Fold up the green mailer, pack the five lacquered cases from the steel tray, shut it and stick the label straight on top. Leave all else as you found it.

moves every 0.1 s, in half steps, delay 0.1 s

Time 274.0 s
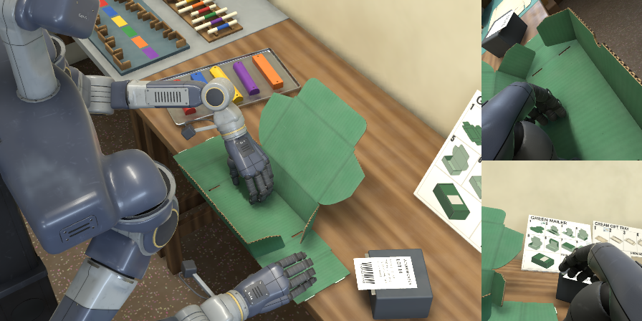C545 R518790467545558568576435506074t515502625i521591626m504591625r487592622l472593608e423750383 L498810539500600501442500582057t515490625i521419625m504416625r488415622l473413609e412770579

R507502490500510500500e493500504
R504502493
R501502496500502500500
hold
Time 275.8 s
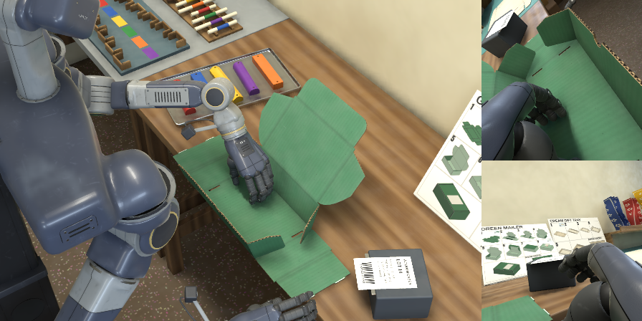C545 R522805458567534566569438463071t515504625i521590626m504590625r487591622l472592608e423763393 L498810539500600501442500582057t515490625i521419625m504416625r488415622l473413609e412770579

R505528495524518496500
R505524497524518496500
R504520499525518499500
R509514505521514500500
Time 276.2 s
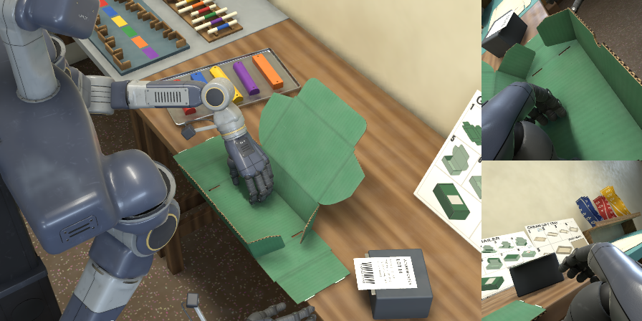C545 R523810456576520562561445443071t515504625i521590626m504590625r487591622l472592608e424770401 L498810539500600501442500582057t515490625i521419625m504416625r488415622l473413609e412770579

R521506514511508499500
R528502518
R526500518e517514507
R518500511
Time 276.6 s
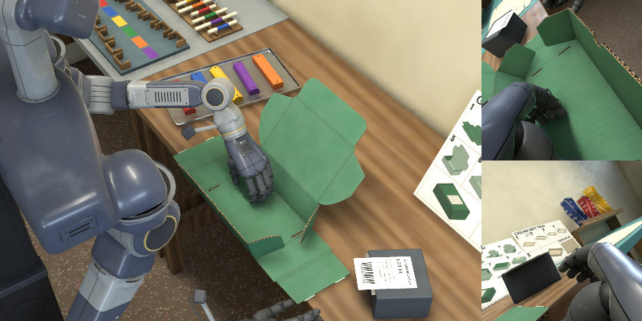C545 R527812458581513558556451433071t515504625i521590626m504590625r487591622l472592608e426775407 L498810539500600501442500582057t515490625i521419625m504416625r488415622l473413609e412770579

R509500507
hold
hold
R500494500
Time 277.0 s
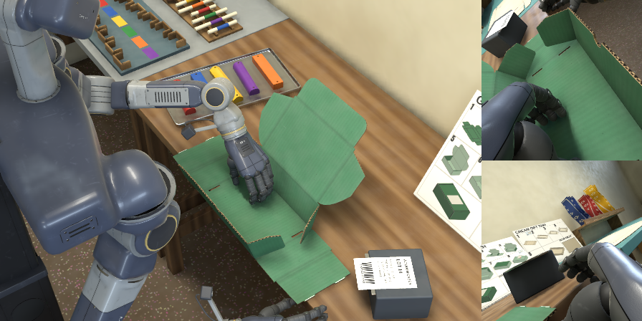C545 R529812460580513558556451434071t515504625i521590626m504590625r487591622l472592608e428777407 L498810539500600501442500582057t515490625i521419625m504416625r488415622l473413609e412770579

R500486500501500502500
R501480498504502507500
R501476498507504510500
R500472500511504512500
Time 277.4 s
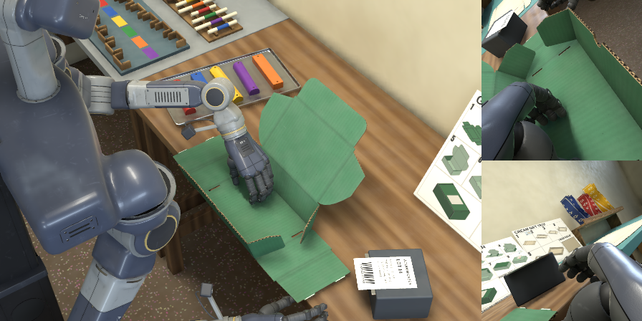C545 R529809460580515558557453433071t515504625i521590626m504590625r487591622l472592608e426775406 L498810539500600501442500582057t515490625i521419625m504416625r488415622l473413609e412770579

R500468500513504514500
R502470501514508518500
R505472505513510520500
R505472512515508521500
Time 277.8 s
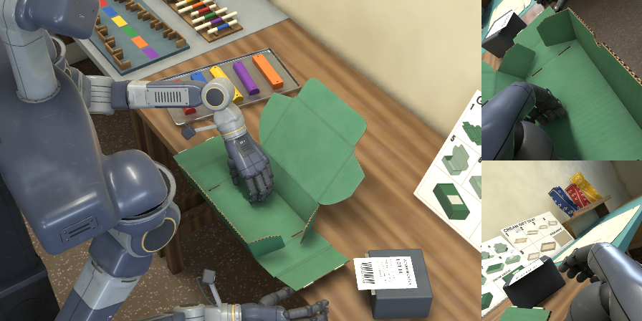C545 R529803459581518556558466426072t514503625i521590626m504590625r487591622l472592608e421772407 L498810539500600501442500582057t515490625i521419625m504416625r488415622l473413609e412770579

R506472516515508521500t501500500
R505472518513508520500
R505472520509506519500t502500500
R502474523505504520500t503500499
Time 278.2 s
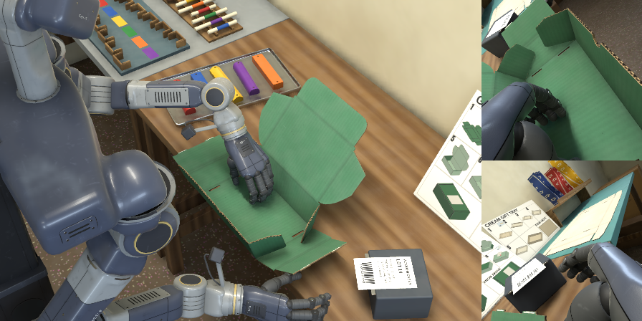C545 R530797462581525553557483420072t514503625i521590626m504590625r487591622l472592608e414771413 L498810539500600501442500582057t515490625i520419625m504416625r488415622l473413609e412770579

R501472525501502519500t503500499e485500531
R499470527500500516500
R496472530500498516500
R496476530500500516500
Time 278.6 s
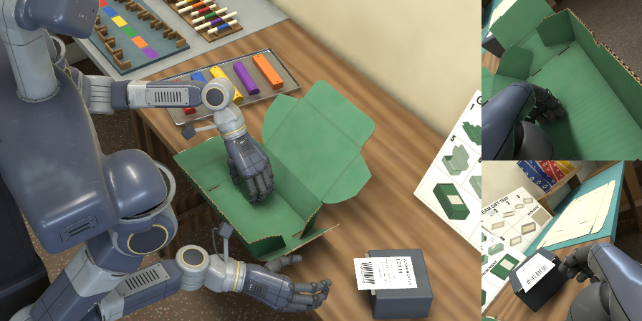C545 R531792467579533552557492418071t515504624i521590626m504590625r487591622l472592608e411771420 L498810539500600501442500582057t515490625i520419625m504416625r488415622l473413609e412770579

R496478530500500516500
R493482531498500516500t501499501
R491486531498500516500
R491486531496498513500t500499501
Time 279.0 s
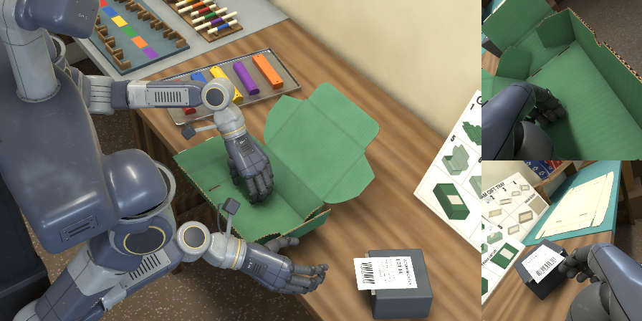C545 R529787474573544552558500418071t516504624i521590626m504590625r487591622l472592608e413774425 L498810539500600501442500582057t515490625i520419625m504416625r488415622l473413609e412770579

R493486533495498511500t500499500
R490488535495498511500
R490488535495498509500
R490488535495498509500t500499500
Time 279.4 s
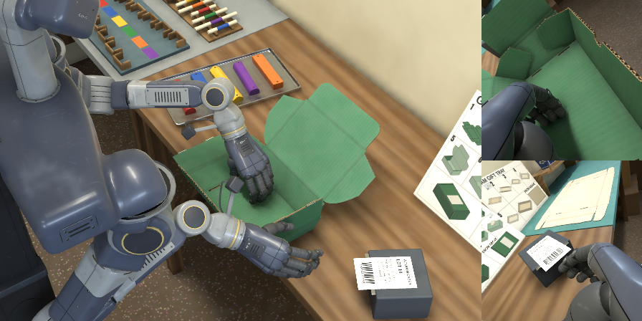C545 R527785480569551551559503419071t516504625i521590626m504590625r487591622l472592608e419779428 L498810539500600501442500582057t515490625i520419625m504416625r488415622l473413609e412770579

R490490537495498509500
R490494535495498509500t499498500
R489496530496498507500
R492498523496498505500
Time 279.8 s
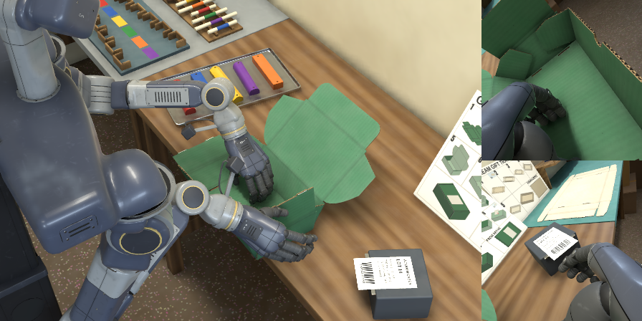C545 R525783488564558550560504420072t515503625i521590626m504590625r487591622l472592608e429784431 L498810539500600501442500582057t515490625i520419625m504416625r488415622l473413609e412770579

R495500517
R497500510499500504500
hold
R500500500500500500500t500499499
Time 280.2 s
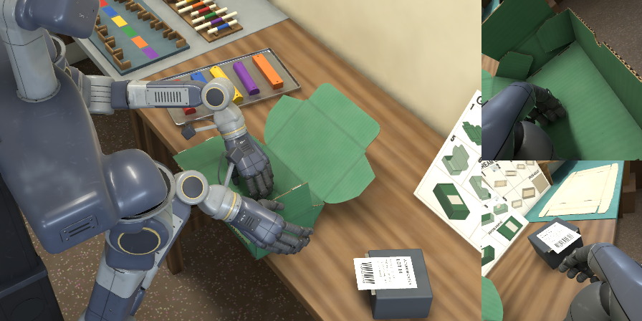C545 R523782492562561550560505420072t515503625i521590626m504590625r487591622l472592608e435787433 L498810539500600501442500582057t515490625i520419625m504416625r488415622l473413609e412770579

hold
hold
R503502503503498497500
R505502504508496494500t500497500
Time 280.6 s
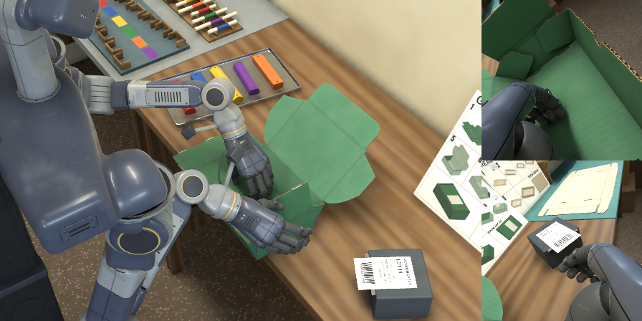C545 R523782492561561550560505420071t515504624i521590626m504590625r487591622l472592608e435787433 L498810539500600501442500582057t515490625i520419625m504416625r488415622l473413609e412770579

R506504502511494491500
R506504500514492487500i500501500m500501500r500501500
R508506500515488483500
R510506501518488482500t500498500l500501500
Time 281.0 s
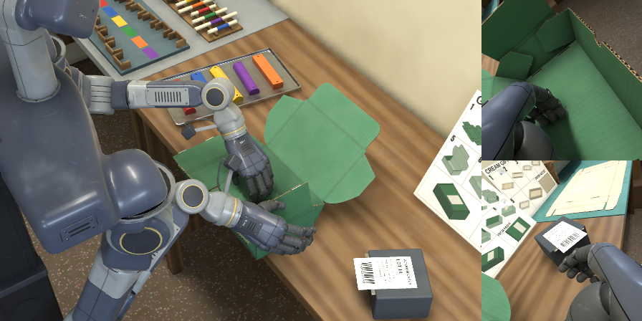C545 R525783493563553557564507423073t515503624i521590626m504590625r487591622l472592608e427783430 L498810539500600501442500582057t515490625i520419625m504416625r488415622l473413609e412770579

R512508503518488482500
R512508503518488482500t500498500i500501500m500501500
R512506503518488480500
R513506506518488482500t500497500i500501500m500502500r500501500l501501500
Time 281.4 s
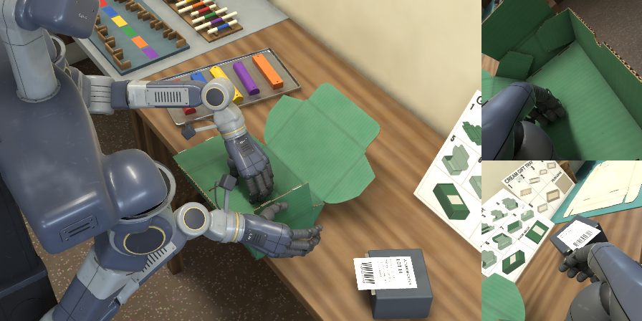C545 R527783494563536569572507431074t515502624i521591626m504591625r487592622l472593608e420778425 L498810539500600501442500582057t515490625i520419625m504416625r488415622l473413609e412770579

R514508508516484486500m500501500
R517508507515480490500t500496500i500502500m500502500r500502500l500501499
R517506507515478492500
R516504509515478492500t500496500i500502500m500502500r500503500l500503499
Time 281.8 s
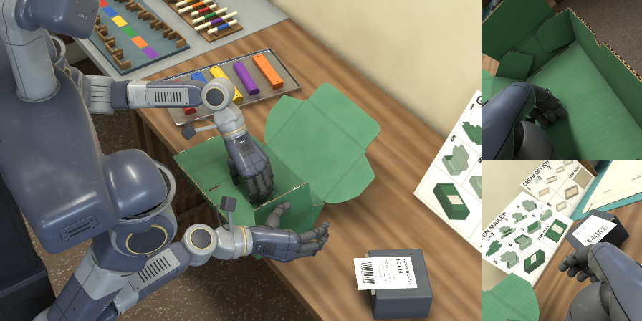C545 R530784495558521578579506439077t515500624i521592626m504592625r487592622l473594608e418777423 L498810539500600501442500582057t515490625i520419625m504416625r488415622l473413609e412770579

R516506509513480491500r500502500
R516508509512480493500t500496500i500502500m500502500r500502500l499505498
R518508511509478496500
R519506514506478500500t499496500i500503500m500503500r500503500l500502499
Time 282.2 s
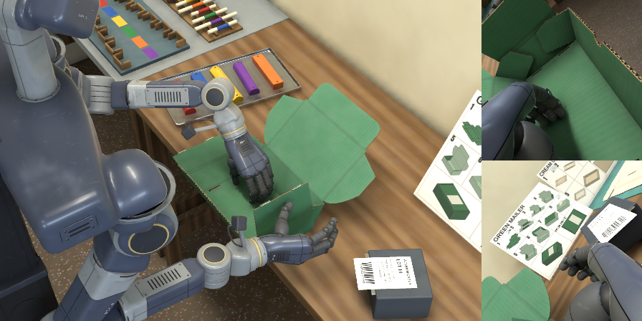C545 R533785497546510588588506454082t516497625i521594626m504594625r487595622l473595607e423779421 L498810539500600501442500582057t515490625i520419625m504416625r488415622l473413609e412770579

R521506514501478502500t499497499
R520504516496476505500t499496499i500503500m500503500r500503500l500503499
R520506516492476506500r500502500
R523508515492476508500i500502500m500502500r500502500
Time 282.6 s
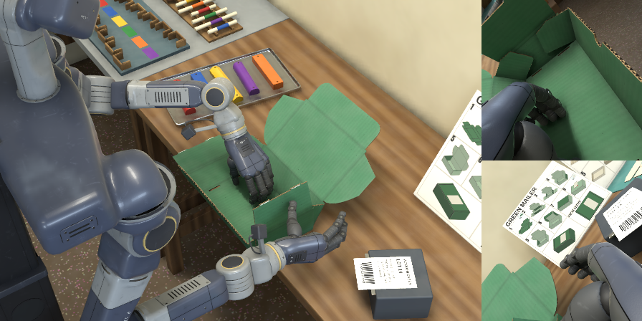C545 R537786501526507596596508473089t516494624i521598626m504598625r487598622l473597606e433783417 L498810539500600501442500582057t515490625i520419625m504416625r488415622l473413609e412770579

R522508517492474508500t499498500i500502500m500503500r500502500l500502499
R520508518492474508500
R518508518491476510500t499498500i500502500m500502500r500502500l500502499
R518510518493476510500m500502500r500503500
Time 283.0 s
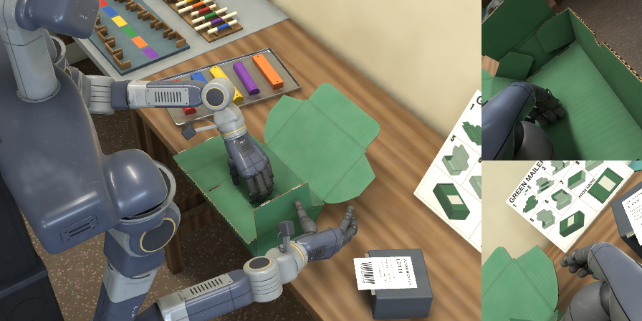C545 R541788504507514599599513492096t515490624i521601626m504601626r487601622l472601604e440787426 L498810539500600501442500582057t515490625i520419625m504416625r488415622l473413609e412770579

R517510519492476512500i500501500
R515510521492476512500t499500500i500502500
R512508518493476510500t500504501i500501500m500499500
R506506516493476510500t501500500i500501500m501500500l500499500
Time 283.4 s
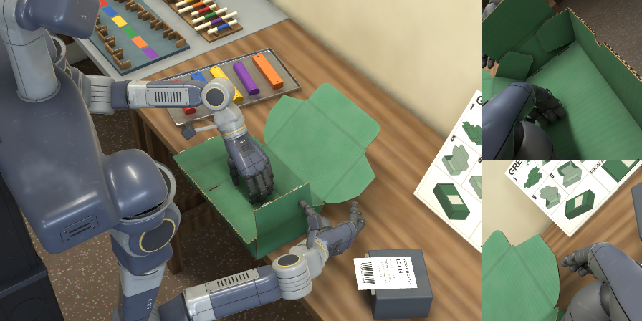C545 R544790508487519597597522509096t515488623i521602625m504602626r487603622l472602604e451790435 L498810539500600501442500582057t515490625i520419625m504416625r488415622l473413609e412770579

R502504515492476508500t501504501i500498500m500498500r500498500
R500504515492474506500t500506502i499499500m500499500r500497500l500499501
R499502512493476504500t500515503i499496501m500497500
R497500512493478504500t500525503i500493501m500495500r500496500l500497502
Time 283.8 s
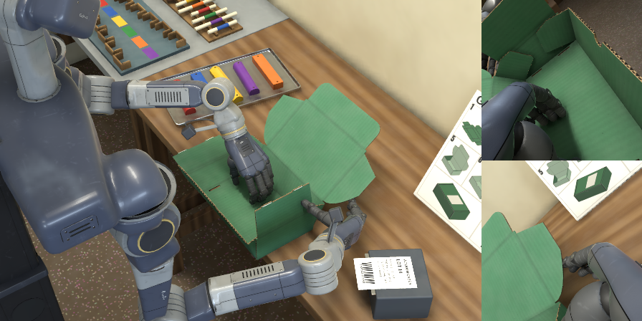C545 R544792511467522592592530526093t515491624i521598626m504601626r487602622l472601604e461791444 L498810539500600501442500582057t515490625i520419625m504416625r488415622l473413609e412770579

R497500510495482503500t501530502i500489502m500493500
R498500508496486501500t501522500i500493501
R498500506496492501500t501509499r500497500l500498501
R499500504498496499500t500497499i500503499m500495500r500496500l500497501
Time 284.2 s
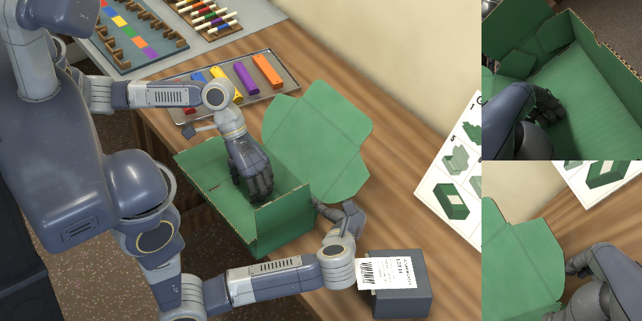C545 R543792512455524586587533536059t515517627i520587629m504595625r487598622l472598606e469790448 L498810539500600500442500582057t515490625i520419625m504416625r488415622l473413609e412770579

Rt500504496i501491496m500483499r500488500l501490503
Rt499501497i501493496m500485499r500481500l501483503
Rt499478500i501513497m500510500r500508500l500506497
R498500499t499472500i500515498m500511500r500506500l500505499
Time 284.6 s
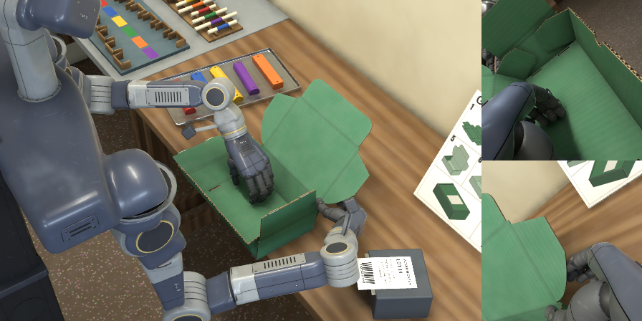C545 R543792513453525584586533539041t516525624i520579628m504584625r487590622l472591608e470790449 L498810539500600500442500582057t515490625i521419625m504416625r488415622l473413609e412770579

Rt499460498i500520499m500517500r500516499l500514496
Rt500465494
Rt500471493m500506500l500505498
Rt500481493
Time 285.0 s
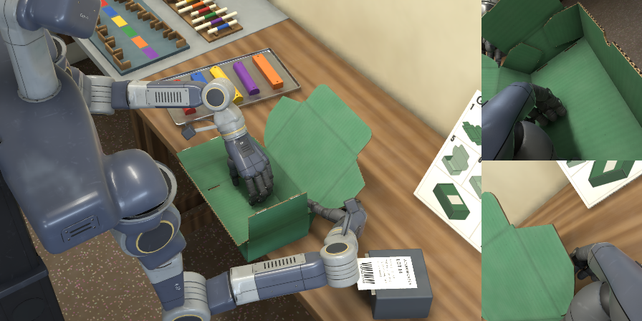C545 R543792513453525584586533538088t515495625i521598625m504597625r487598622l473598606e470790449 L498810539500600500443500582058t516489625i522417625m504416625r488415622l473413609e412770579

Rt499489496
Rt500495498
R497500497497500497500t500499500
R497502495493500494500t500504501
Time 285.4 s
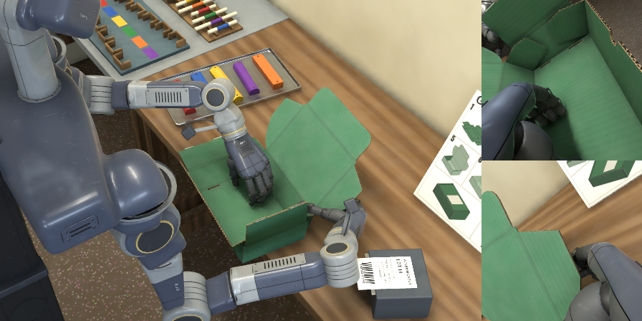C545 R543792513453525584586533539096t515480620i521600625m504599625r487600622l472600605e470790449 L498810538500600500443500582058t516489625i522417625m504416625r488415622l473413609e412770579

R496502491489498488500t499506502
R496504486485496485500t498507502
R494504484482496482500t498505502
R491504481479498479500t496504501
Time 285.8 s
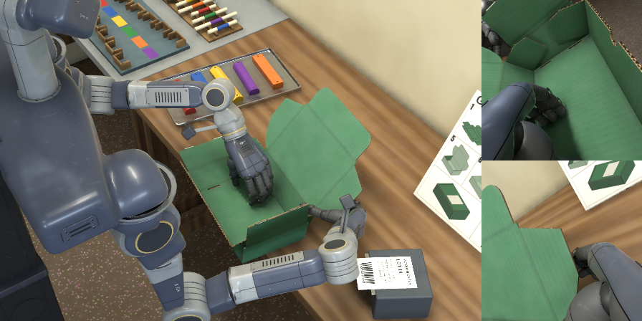C545 R543793510453535581588530537096t518488623i521600625m504599625r487600622l472600605e470790448 L498810538500600500443500582058t516489625i522417625m504416625r488415622l473413609e412770579

R491504481477496479500t496502500
R495502480477496477500t498502500
R499502481481494480500t500501500
R500504485483494485500
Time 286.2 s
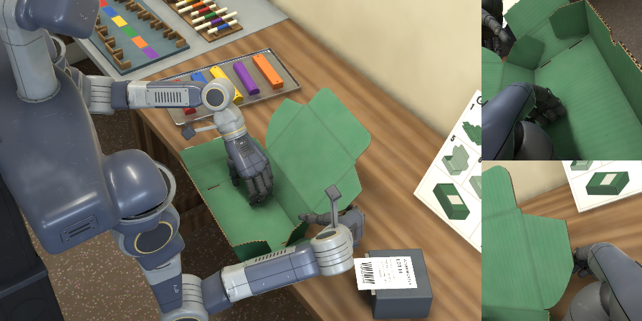C545 R542794506458555572591523536092t514493624i521600625m504599625r487600622l472600605e469790447 L498810539500600500443500582058t516489625i521416625m504416625r488415622l473413609e412770579

R499504489487494488500t501501500
R498502491490496491500
R500502494495498495500
hold
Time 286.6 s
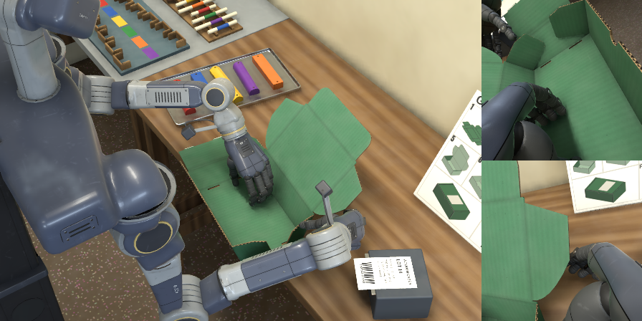C545 R542795503461565565591518537091t515494624i521600625m504599625r487600622l472600605e469790447 L498810539500600500443500582058t516489625i521416625m504416625r488415622l473413609e412770579

hold
Rt500504500i500497500m500497500r500498500l500498501
Rt500512500i500488500m500489500r500489500l500491504
Rt500513500i500487500m500488500r500488500l500490504
Rt500513500i500488500m500488500r500488500l500490503
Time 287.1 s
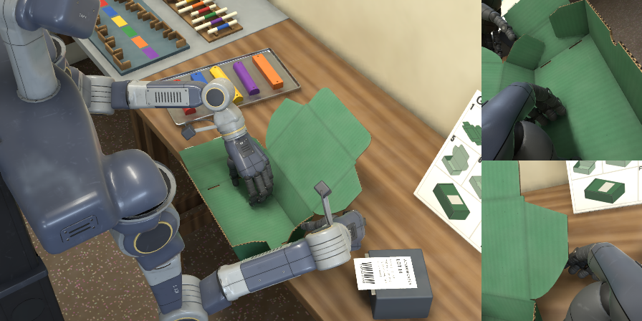C545 R542796502461566564591517537082t515499624i521595625m504596625r487597622l472597606e468790447 L498810539500600500443500582058t516489625i521416625m504416625r488415622l473413609e412770579

Rt500513500i500488500m500488500r500488500l500489501
Rt500512500i500488500m500488500r500488500l500487500
Rt500503500i500499500m500499500r500494500l500494500
Rt501514498i500493499m500497499r500495500l500496500
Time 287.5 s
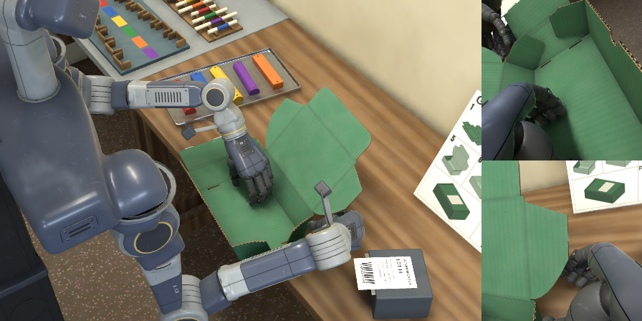C545 R542796502461566564591517537049t515515624i521579625m504580625r487580622l472581609e469790447 L498810539500600500443500582058t516489625i521416625m504416625r488415622l473413609e412770579

Rt500502500i500497500m500496500l500498500
Rt500502500i500498500m500498500
Rt501514497i500491499m500494499
Rt500498500i500499500m500499500
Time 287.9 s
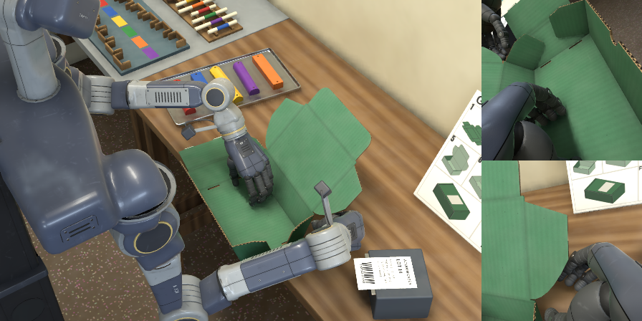C545 R542796502461566564591517537039t515521624i521575625m504576625r487576622l472577609e469790447 L498810539500600500443500582058t516489625i521416625m504416625r488415622l473413609e412770579

Rt500496501i500501500
Rm500501501
hold
hold
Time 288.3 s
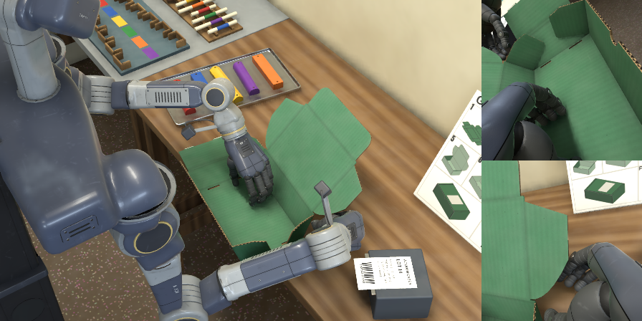C545 R542796502461566564591517537039t515520624i521574625m504575625r487575622l472577609e469790447 L498810539500600500443500582058t516489625i521416625m504416625r488415622l473413609e412770579

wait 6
Re499500512
hold
Re498498514
R503496497
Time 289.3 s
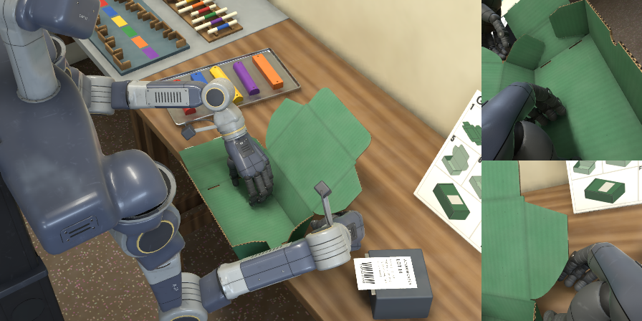C545 R542796502461566564591517537040t515519625i521575625m504575625r487575622l472577609e468790448 L498810539500600500443500582058t516489625i521417625m504416625r488415622l473413609e412770579

R505488491 L498522501
R510480480498500499500
R514472473 L498524501
R517464468 L498524501
